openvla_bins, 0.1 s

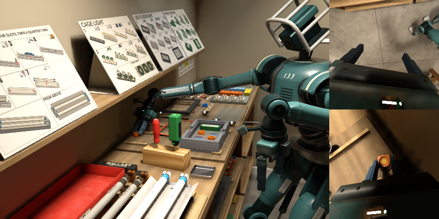R -137 111 1872, -39 90 -21, -75 -18 64, 33. L 298 193 1044, 3 96 29, 62 -24 74, 110. Base. Camera 675, -2 -96 -29

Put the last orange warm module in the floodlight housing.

128 123 127 128 128 128 0 128 128 128 128 128 128 255 128 128 128
